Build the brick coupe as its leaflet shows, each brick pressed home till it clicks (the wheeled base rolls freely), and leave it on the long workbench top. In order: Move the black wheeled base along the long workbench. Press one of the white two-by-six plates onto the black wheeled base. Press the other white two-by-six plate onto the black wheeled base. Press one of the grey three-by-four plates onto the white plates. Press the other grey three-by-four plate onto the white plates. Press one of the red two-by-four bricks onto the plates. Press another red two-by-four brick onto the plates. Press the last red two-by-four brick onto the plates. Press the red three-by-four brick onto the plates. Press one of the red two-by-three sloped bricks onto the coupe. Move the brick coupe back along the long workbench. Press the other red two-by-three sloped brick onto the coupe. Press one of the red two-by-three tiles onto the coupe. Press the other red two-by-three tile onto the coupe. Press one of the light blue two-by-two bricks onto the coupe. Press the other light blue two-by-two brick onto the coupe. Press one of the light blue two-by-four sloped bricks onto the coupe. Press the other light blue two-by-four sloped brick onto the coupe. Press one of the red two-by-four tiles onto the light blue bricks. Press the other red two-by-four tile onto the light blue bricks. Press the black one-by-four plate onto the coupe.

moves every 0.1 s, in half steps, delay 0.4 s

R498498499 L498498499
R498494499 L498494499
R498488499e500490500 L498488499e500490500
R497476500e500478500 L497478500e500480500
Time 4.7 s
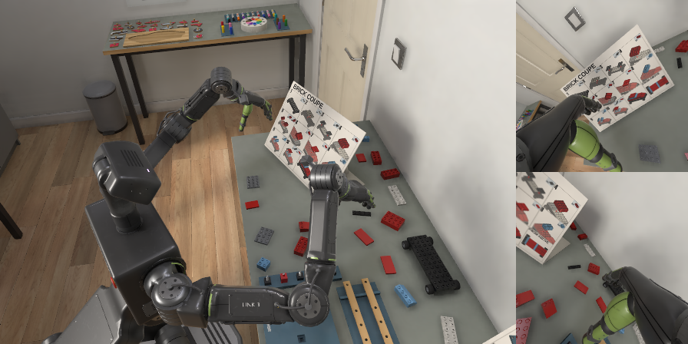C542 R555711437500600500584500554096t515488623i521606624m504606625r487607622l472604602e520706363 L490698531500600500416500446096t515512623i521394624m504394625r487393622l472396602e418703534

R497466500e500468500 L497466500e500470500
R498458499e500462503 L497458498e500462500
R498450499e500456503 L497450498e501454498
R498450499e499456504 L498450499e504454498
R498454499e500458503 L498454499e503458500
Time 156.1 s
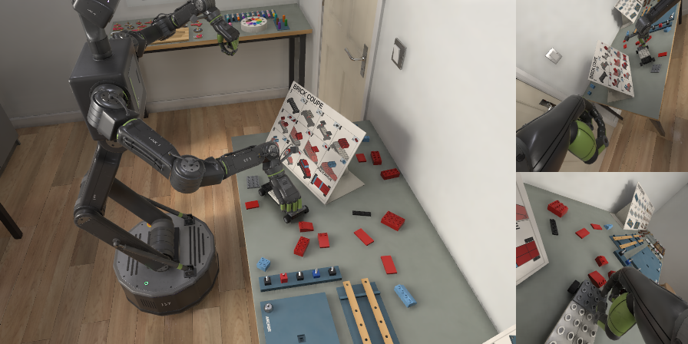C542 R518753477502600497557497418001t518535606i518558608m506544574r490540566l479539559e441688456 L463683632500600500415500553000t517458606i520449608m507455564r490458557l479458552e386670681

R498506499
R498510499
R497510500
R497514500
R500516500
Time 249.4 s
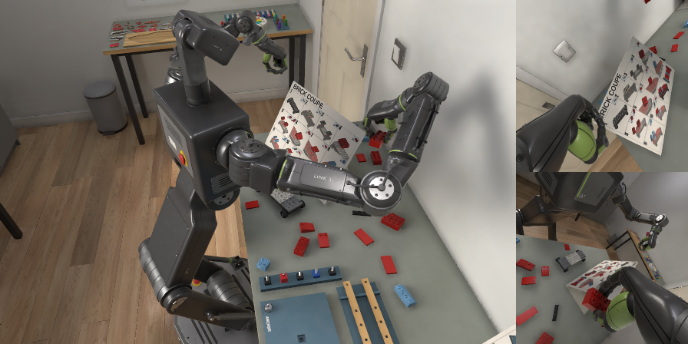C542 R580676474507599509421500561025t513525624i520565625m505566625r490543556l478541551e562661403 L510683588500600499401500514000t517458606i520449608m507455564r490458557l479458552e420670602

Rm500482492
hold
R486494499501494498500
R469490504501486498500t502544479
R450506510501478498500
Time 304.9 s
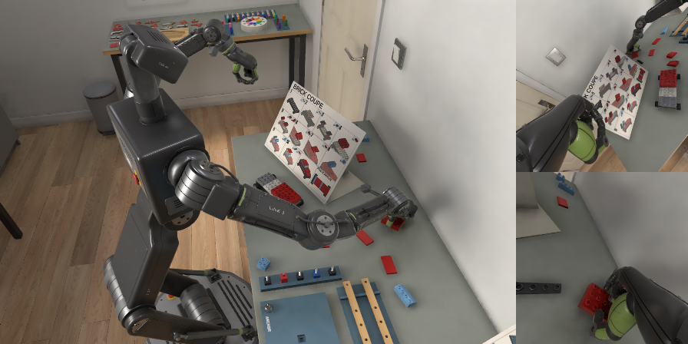C542 R606761468500600500566500576023t517520606i516573608m506544574r490540566l478539560e529697408 L483683571500600500401500515000t517458606i520449608m507455564r490458557l479458552e394671585

Ri501491497m500500497r500500497l501501497
Rm500500497r500500497
Rm500500497r500500497l500500498
hold
Rm500500497r500501497l500500498
hold
R498488499m500500497l500501498
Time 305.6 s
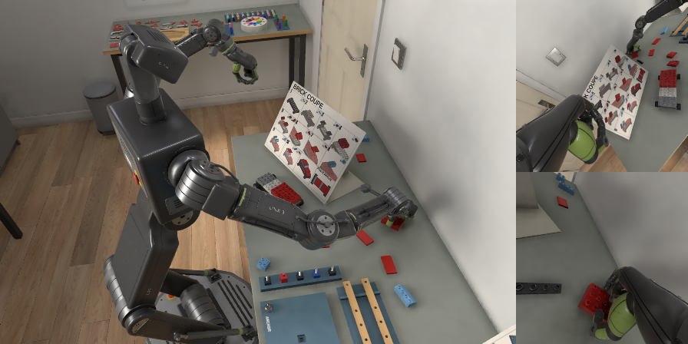C542 R606761468500600500565500576023t517520606i516573608m506544569r490540561l479540555e529697408 L483683571500600500401500515000t517458606i520449608m507455564r490458557l479458552e394671585

R497466498500496500500r499501499
R493440500500490500500
R485418504500480500500m500501498r500501499l500501499
R472408511500472500500
R454408518500470500500
R436420524502470501500r499501499
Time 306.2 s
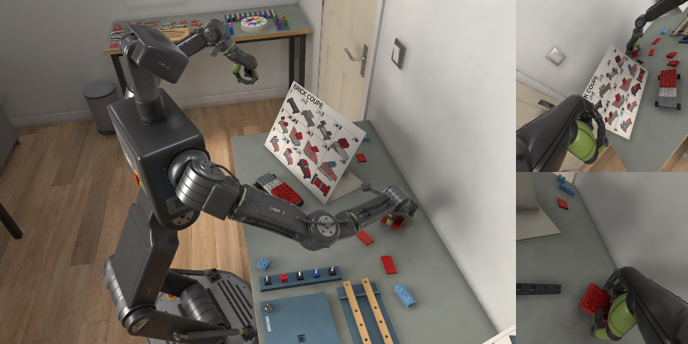C542 R605758468500600500565500576023t517520606i516573608m506544564r490541557l479541552e530696407 L483683571500600500401500515000t517458606i520449608m507455564r490458557l479458552e394671585

R421438531502468501500
R411456535500468503500
R405472536500470503500e498496483
R402482536500470500500
R399488537500468500500
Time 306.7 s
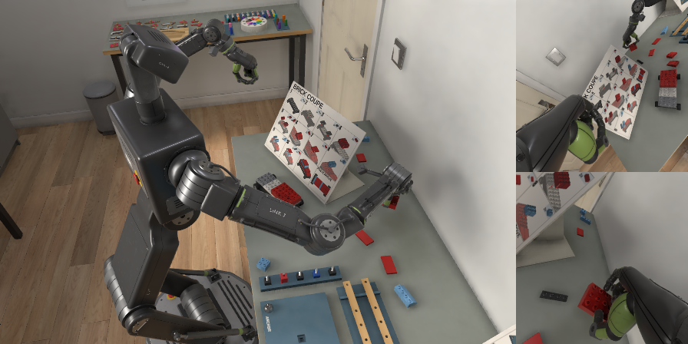C542 R596735472501600500544500590023t517520607i516573608m506545562r490542556l478542551e531690398 L483683571500600500401500515000t517458606i520449608m507455564r490458557l479458552e393671585

R399496537500468503500
R401500538500470503500
R401500538500470503500
R402498536502468501500
R402496536500468500500
